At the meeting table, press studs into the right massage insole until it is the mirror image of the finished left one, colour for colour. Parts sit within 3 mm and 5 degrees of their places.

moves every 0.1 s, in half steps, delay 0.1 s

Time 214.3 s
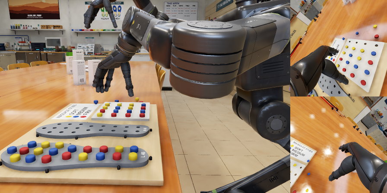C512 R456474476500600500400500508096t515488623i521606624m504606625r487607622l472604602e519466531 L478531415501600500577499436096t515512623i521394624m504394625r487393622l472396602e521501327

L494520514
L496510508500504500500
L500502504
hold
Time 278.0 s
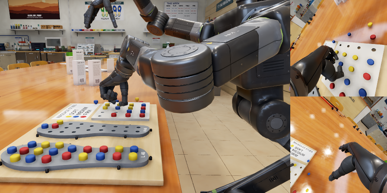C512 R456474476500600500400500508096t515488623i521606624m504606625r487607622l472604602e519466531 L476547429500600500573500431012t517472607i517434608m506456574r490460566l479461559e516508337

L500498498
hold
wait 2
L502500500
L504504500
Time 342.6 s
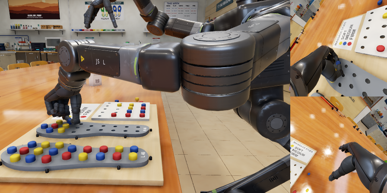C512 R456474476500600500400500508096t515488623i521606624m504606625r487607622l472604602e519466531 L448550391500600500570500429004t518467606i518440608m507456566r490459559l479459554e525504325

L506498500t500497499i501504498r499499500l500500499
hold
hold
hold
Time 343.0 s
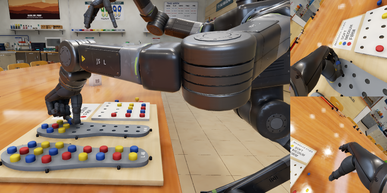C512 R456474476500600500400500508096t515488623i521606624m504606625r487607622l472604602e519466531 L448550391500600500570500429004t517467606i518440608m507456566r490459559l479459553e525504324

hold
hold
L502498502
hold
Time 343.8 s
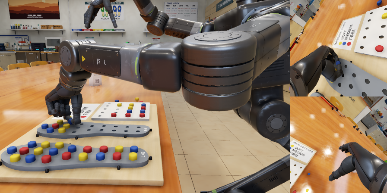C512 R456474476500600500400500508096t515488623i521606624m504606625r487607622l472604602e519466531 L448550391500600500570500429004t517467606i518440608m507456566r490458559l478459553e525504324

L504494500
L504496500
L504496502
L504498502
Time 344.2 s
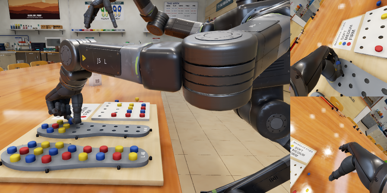C512 R456474476500600500400500508096t515488623i521606624m504606625r487607622l472604602e519466531 L449549391500600500570500429004t517467606i518440608m507456566r490458559l478459553e525504324

hold
hold
hold
hold
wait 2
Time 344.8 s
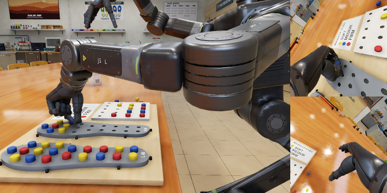C512 R456474476500600500400500508096t515488623i521606624m504606625r487607622l472604602e519466531 L449549391500600500570500429004t517467606i518440608m507456566r490458559l478459553e525504324

hold
L502498500
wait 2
Lt500499499i500502499
Lt500501500i500501500
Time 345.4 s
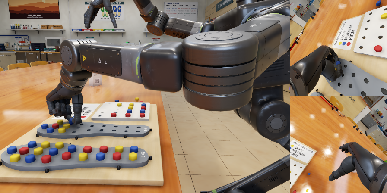C512 R456474476500600500400500508096t515488623i521606624m504606625r487607622l472604602e519466531 L449549391500600500570500429004t517467606i518440608m507456566r490458559l478459553e525504324

Li500499500
Lt500502500i500498500
Lt500503500i500497499
Lt500503500i500497500
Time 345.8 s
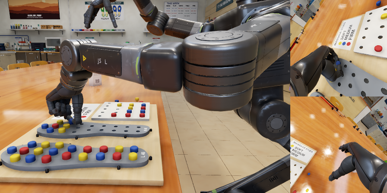C512 R456474476500600500400500508096t515488623i521606624m504606625r487607622l472604602e519466531 L449549391500600500570500429006t517469606i518439608m507456566r490458559l478459553e525504324

Li500497500m500500502r500500501l500500501
Lm500500504r500500502l500501502
Li499499500m500500506r500499503l501502503
Li499499500m500500505r500499503l501501503
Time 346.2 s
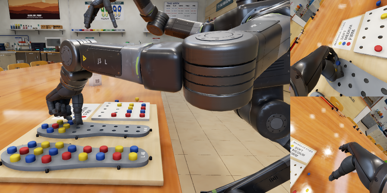C512 R456474476500600500400500508096t515488623i521606624m504606625r487607622l472604602e519466531 L449549391500600500570500429011t517472606i518435608m507456568r490459560l478460554e525504324

Lm500500504r500500502l501501503
Lr500500502l500500502
Ll500500502
Lr500501501
Lr500501501
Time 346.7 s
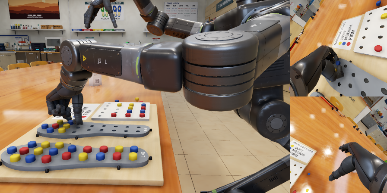C512 R456474476500600500400500508096t515488623i521606624m504606625r487607622l472604602e519466531 L449549391500600500570500429011t517472606i517434608m507456574r490459565l479461559e525504324

hold
Lr500501501
hold
Lr500501501
hold
L500500502
L496500502
L496500500
L496500500
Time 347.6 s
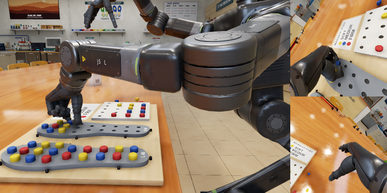C512 R456474476500600500400500508096t515488623i521606624m504606625r487607622l472604602e519466531 L448550391500600500570500429011t517472606i517434608m507456574r490460566l479461559e525504324

hold
L500498500
hold
hold
L502498500
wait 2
Lt500495500i500505500
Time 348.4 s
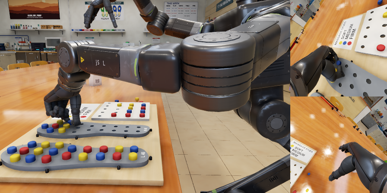C512 R456474476500600500400500508096t515488623i521606624m504606625r487607622l472604602e519466531 L448550391500600500570500429011t517472606i517434608m507456574r490460566l479461559e525504324

hold
Li501505500
Li501505500
Lt500501499i500502499
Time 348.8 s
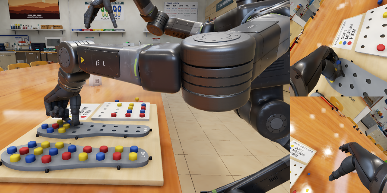C512 R456474476500600500400500508096t515488623i521606624m504606625r487607622l472604602e519466531 L448550391500600500570500429005t517468607i518439608m507456574r490460566l479461559e525504324

Lt501498498i501504497m500500498r500499498l500500498
Lt501494497i501506496m500500497r500500497l501500497
Lt501494497m500500497r500500497
Lt500493497i501507497m500500497r500500497l501499497
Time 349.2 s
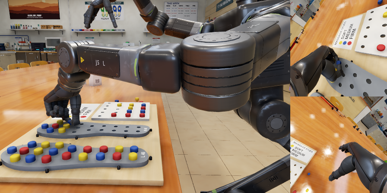C512 R456474476500600500400500508096t515488623i521606624m504606625r487607622l472604602e519466531 L448550391500600500570500429004t518467606i518440607m507456572r490460564l479461557e525504324

Li501508497m500500497r500500497
Lm500500497r500500497l500499498
Lm500500497r500500497l500500498
hold
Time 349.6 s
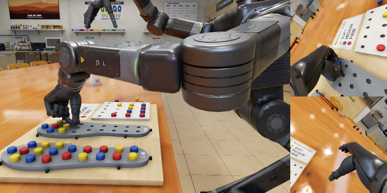C512 R456474476500600500400500508096t515488623i521606624m504606625r487607622l472604602e519466531 L448550391500600500570500429004t518467606i518440608m507456568r490460560l479460554e525504324

Lm500500497r500499497l500499498
hold
Lm500500497
hold
Lm500499498r500499499l500499499
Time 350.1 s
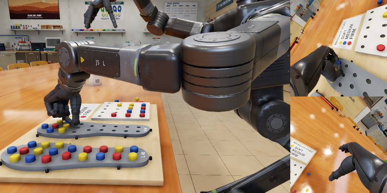C512 R456474476500600500400500508096t515488623i521606624m504606625r487607622l472604602e519466531 L448550391500600500570500429004t518467606i518440608m507456564r490459557l478459552e525504324

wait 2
L502500502r499499499
L502502502
L502504502
L502506502
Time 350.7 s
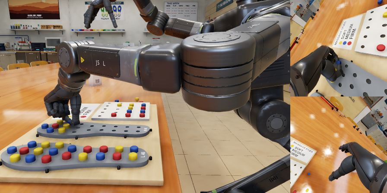C512 R456474476500600500400500508096t515488623i521606624m504606625r487607622l472604602e519466531 L448550391500600500570500429004t518467606i518440608m507455562r490457556l478458551e525504325

L502508500
L502510500
hold
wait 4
L502506500t500495499i501507497
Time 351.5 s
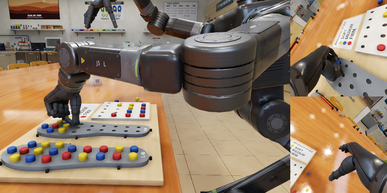C512 R456474476500600500400500508096t515488623i521606624m504606625r487607622l472604602e519466531 L448550391500600500570501429004t518467606i518440608m507455562r490457556l478458551e525504325

L502504500t500497499i501506497
L502500500i501505498
L502498500t500498499i501504498m500500501
L502494500m500500502r500500501l501501501
L504492500r500500502l501501502
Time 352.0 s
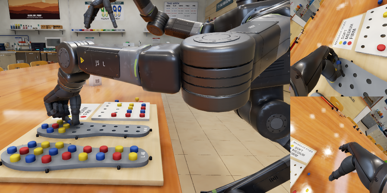C512 R456474476500600500400500508096t515488623i521606624m504606625r487607622l472604602e519466531 L447550391500600500570500429004t518467606i518440608m507455563r490457556l478458551e525504325

Lt500499500m500500502
L502492502m500501502r500500502
Li500503499l500501501
L502494502m500500502r500501501l500501501
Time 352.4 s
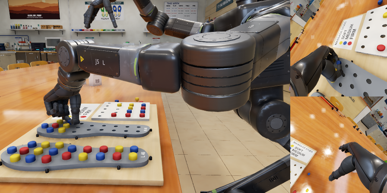C512 R456474476500600500400500508096t515488623i521606624m504606625r487607622l472604602e519466531 L448550391500600500570500429004t518468606i518440608m507456566r490458558l479459553e525504324

Lr500501501
Ll501500501
Lr500500501
hold
Lm500501501
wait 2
L502500502
L502502502
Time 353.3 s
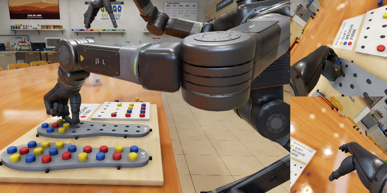C512 R456474476500600500400500508096t515488623i521606624m504606625r487607622l472604602e519466531 L448549391500600500570500429004t518468607i518440608m507457568r490459560l479460554e525504324

L502504500
L502502500
hold
hold
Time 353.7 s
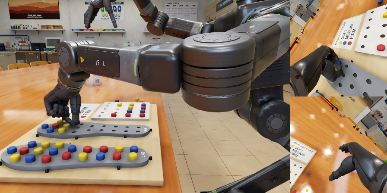C512 R456474476500600500400500508096t515488623i521606624m504606625r487607622l472604602e519466531 L448550391500600500570500429004t518468606i518440608m507457568r490459560l479460554e525504325

hold
hold
L502500500
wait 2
L502500500t500499500i500502499
L502502502t500500501i500500501
Lt500501500i500499500
Lt500502500i500498500
Lt500503500i500497500
Lt500503500i499496500
Lt500503501i499495501
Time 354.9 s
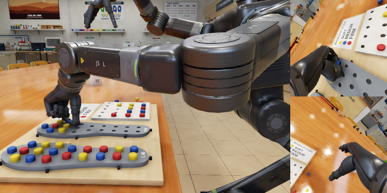C512 R456474476500600500400500508096t515488623i521606624m504606625r487607622l472604602e519466531 L448551391500600500570500429008t518470606i518438607m507457568r490459560l479460554e525504325

Lt500503500
Li499497501
L502498500
L502496500i500497501
L502494500t500499500
L502492502
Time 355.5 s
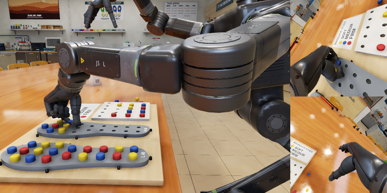C512 R456474476500600500400500508096t515488623i521606624m504606625r487607622l472604602e519466531 L448550390500600500570500429013t518473606i517435607m507457568r490459560l479460554e525504325

L502488502i499499501
L502480502t500499500i500501500m500500502r500500501l500500501e496488498
L502474500m500500504r500501503l500501502
L508468504500502500500m500500505r500501504l500501504
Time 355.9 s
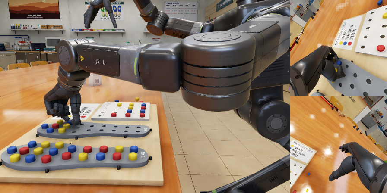C512 R456474476500600500400500508096t515488623i521606624m504606625r487607622l472604602e519466531 L448549391500600500570500429012t518472606i517433609m507457568r490459560l479460554e525503324

L516464512500504500500i500501499r500501503l500501504
L532468526500506500500r500500502l500500502
L554480536500508500500m499500501r500500502l500500501
L572488547500510500500
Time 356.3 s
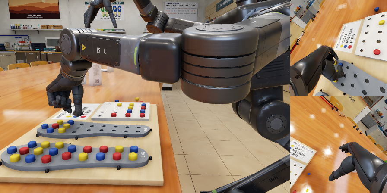C512 R456474476500600500400500508096t515488623i521606624m504606625r487607622l472604602e519466531 L450543392500600500569500427011t518472606i517434608m507457573r490460564l478461559e525501323

L582492555500510500500
L583492559500510500500
L581496561500510500500
L577498561500510500500e494500506
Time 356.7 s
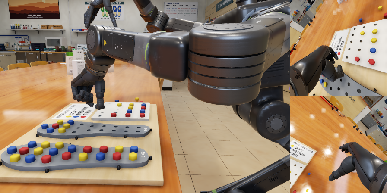C512 R456474476500600500400500508096t515488623i521606624m504606625r487607622l472604602e519466531 L465541402500600500564500423011t518471606i517434607m506457574r490460566l478461559e527501322

L577500561500512500500
L572500555500512500500
L564504547500510498500
L550508536500510498500
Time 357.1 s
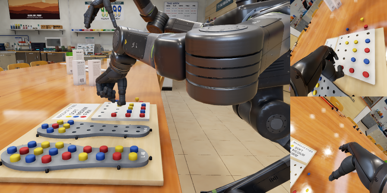C512 R456474476500600500400500508096t515488623i521606624m504606625r487607622l472604602e519466531 L479542413499600500558500419011t518471606i517434607m506457574r490460566l478461559e526502323

L536512528500510500500
L524514518500510500500
L512516506500508500500l500500501
L506514500
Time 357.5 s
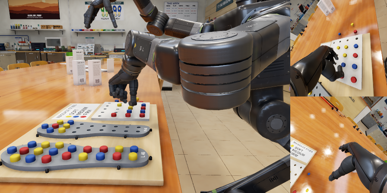C512 R456474476500600500400500508096t515488623i521606624m504606625r487607622l472604602e519466531 L486544419500600500553500415011t518471606i517434607m506457574r490460566l478461559e524504325

L502510498
L502504500
L502502500
hold
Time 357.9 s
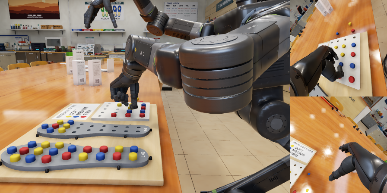C512 R456474476500600500400500508096t515488623i521606624m504606625r487607622l472604602e519466531 L487546419500600500551500414011t518471606i517434607m506457574r490460566l478461560e525505324

hold
hold
L502500500
hold
hold
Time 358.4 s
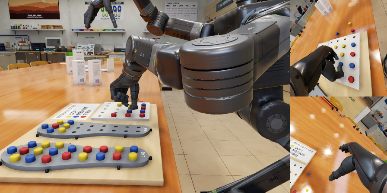C512 R456474476500600500400500508096t515488623i521606624m504606625r487607622l472604602e519466531 L487547419500600500551500414011t518471606i517434607m506457574r490460566l478461560e525505324

hold
L500500498
L500504498
L500510498
L502512498
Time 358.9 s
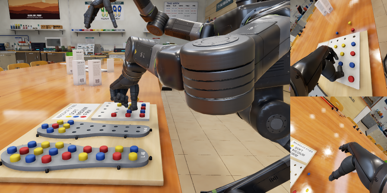C512 R456474476500600500400500508096t515488623i521606624m504606625r487607622l472604602e519466531 L487548419500600500551500414011t518471606i517434607m506457574r490460566l478461560e525505324

L502510498
L502508500
hold
L502502502
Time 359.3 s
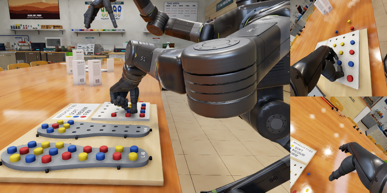C512 R456474476500600500400500508096t515488623i521606624m504606625r487607622l472604602e519466531 L487550418500600500551500414011t518471606i517434607m506457574r490460566l478461560e526506324

L502500500
hold
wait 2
Lt500497500i500502500
Lt500495500i501505500
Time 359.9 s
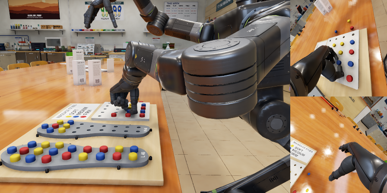C512 R456474476500600500400500508096t515488623i521606624m504606625r487607622l472604602e519466531 L487550418500600500551500414011t518471606i517434607m506457574r490460566l478461560e526507324

hold
Li501505500
Lt500503500i500501500
Lt500500498i500503498m500500499r500500499l501500499
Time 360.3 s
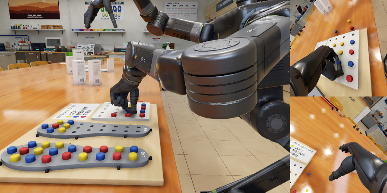C512 R456474476500600500400500508096t515488623i521606624m504606625r487607622l472604602e519466531 L487550418500600500551500414005t518468607i518439608m506457574r490460566l478461560e526507324

Lt500496497i500505497m501500497r500500497l501500497
Lt501493497i501506497
Lm500500497r500500497l501500497
Lt500493498i501507498m500500497r500500497l501500497
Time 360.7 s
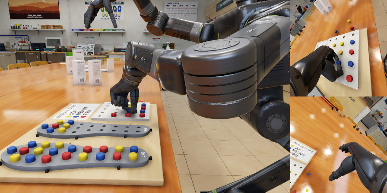C512 R456474476500600500400500508096t515488623i521606624m504606625r487607622l472604602e519466531 L487550418500600500551500414004t518467605i518440607m507457571r490460563l479461557e526507324

Lm500500497
Li501508497m500500497r500500497l500500498
Lt501493497m500500497l500500498
Lm500500497r500499497l500500498
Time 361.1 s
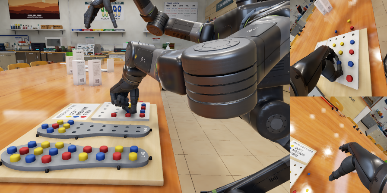C512 R456474476500600500400500508096t515488623i521606624m504606625r487607622l472604602e519466531 L487550418500600500551500414004t517467606i518440608m507457567r490460560l479461554e526507324

hold
Lm500499498r500499498l500499499
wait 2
L502496500m500499499r500499499l500499499
L502492500
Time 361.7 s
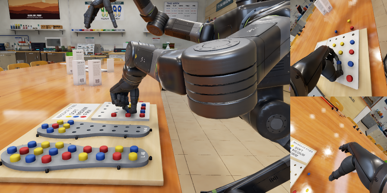C512 R456474476500600500400500508096t515488623i521606624m504606625r487607622l472604602e519466531 L487550418500600500551500414004t517467606i518440608m507456564r490459557l479460552e526506324

L504484500
L504478502r499499499l500499499
L502472500
L500468496
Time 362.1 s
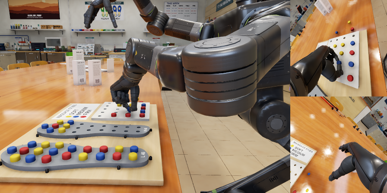C512 R456474476500600500400500508096t515488623i521606624m504606625r487607622l472604602e519466531 L487548418500600500551500414004t517467606i518440608m507455563r490458556l478458551e526506324

L488468484500504500500
L474472472500508500500
L458480456500512500500
L450490444500514500500
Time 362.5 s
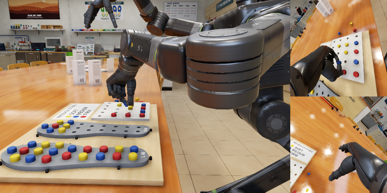C512 R456474476500600500400500508096t515488623i521606624m504606625r487607622l472604602e519466531 L484542414500600500548500412004t517467606i518440608m507455563r490457556l478458550e526503322

L447494438500516500500
L445496438500516500500
L447496440500516500500e502490496
L449498440500516500500
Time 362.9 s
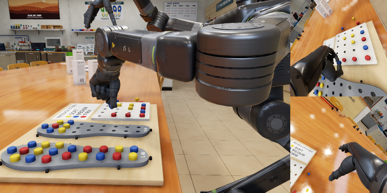C512 R456474476500600500400500508096t515488623i521606624m504606625r487607622l472604602e519466531 L473542403500600500539500408004t517467606i518440608m507455563r490457556l478458550e529501320

L447498440500516500500
L445500442500516500500
L450502448498516502500
L458500456498516502500
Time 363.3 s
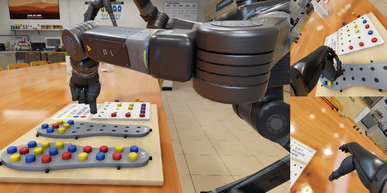C512 R456474476500600500400500508096t515488623i521606624m504606625r487607622l472604602e519466531 L462542391500600501529500404004t517467606i518440608m507455563r490457556l478458550e528500320

L468502464498516500500
L474506474500516500500
L484512486500514500500
L492516494500510502500
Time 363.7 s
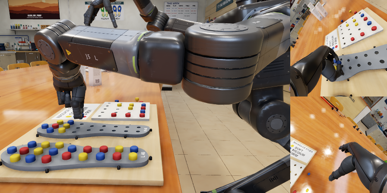C512 R456474476500600500400500508096t515488623i521606624m504606625r487607622l472604602e519466531 L456543384500600500518500402004t517467606i518440608m507455563r490457556l478458550e525501323

L496512500498506502500
L498508502
hold
L502502504500500500500
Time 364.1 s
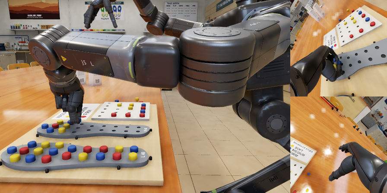C512 R456474476500600500400500508096t515488623i521606624m504606625r487607622l472604602e519466531 L455546384500600500515500401004t517467606i518440608m507455563r490457556l478458550e524502325

hold
L502498502
hold
hold
L502496502
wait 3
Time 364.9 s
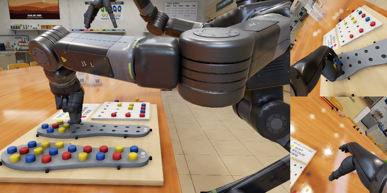C512 R456474476500600500400500508096t515488623i521606624m504606625r487607622l472604602e519466531 L455546384500600500515500401004t517467606i518440608m507455563r490457556l478458550e524502325

hold
L502496502
Lt501493497i502508495
hold
L502496502
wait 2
